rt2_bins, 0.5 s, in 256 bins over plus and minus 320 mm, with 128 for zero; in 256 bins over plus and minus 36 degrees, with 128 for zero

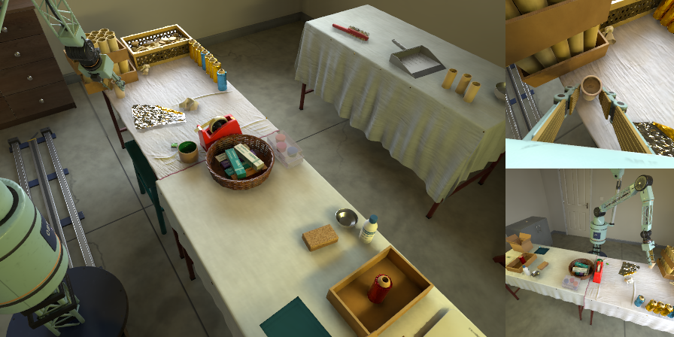R 584 730 74, 32 42 -85, 79 -61 -1, 51. Base. Camera 365 -913 1055, 37 59 -72, 85 -53 1

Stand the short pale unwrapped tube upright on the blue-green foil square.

0 128 127 145 128 128 128 196 128 128 128
